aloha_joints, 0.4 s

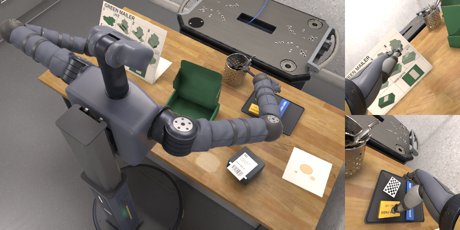R joints 73 43 -93 73 46 -50 64, 685 -314 846, 2 0 -100, 97 -26 2, 95, tips 15 -8 124, 21 102 125, 4 102 125, -13 103 121, -28 100 105. L joints 36 99 -72 134 6 -23 78, 407 337 918, 25 -7 -97, -93 25 -26, 29, tips 55 -104 74, 27 -144 97, 4 -153 102, -18 -145 98, -40 -123 86. Torso joints 708. Base. Camera -338 -490 2063, 45 32 -83, 59 -81 0
[0.637, 1.735, -1.256, 2.339, 0.110, -0.399, 1.365, 0.30, 0.055, -0.104, 0.074, 0.027, -0.144, 0.097, 0.004, -0.153, 0.102, -0.018, -0.145, 0.098, -0.040, -0.123, 0.086, 1.279, 0.756, -1.626, 1.274, 0.810, -0.868, 1.123, 0.99, 0.015, -0.008, 0.124, 0.021, 0.102, 0.125, 0.004, 0.102, 0.125, -0.013, 0.103, 0.121, -0.028, 0.100, 0.105, 0.708, 0.000, 0.000, 0.000]

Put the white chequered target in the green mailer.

[0.646, 1.763, -1.282, 2.342, 0.072, -0.373, 1.400, 0.30, 0.055, -0.105, 0.074, 0.027, -0.143, 0.097, 0.004, -0.153, 0.102, -0.018, -0.145, 0.097, -0.040, -0.123, 0.086, 1.290, 0.611, -1.639, 1.013, 0.904, -0.853, 1.063, 0.99, 0.015, -0.008, 0.124, 0.021, 0.102, 0.126, 0.004, 0.102, 0.125, -0.013, 0.102, 0.121, -0.028, 0.102, 0.105, 0.708, 0.000, 0.000, 0.000]
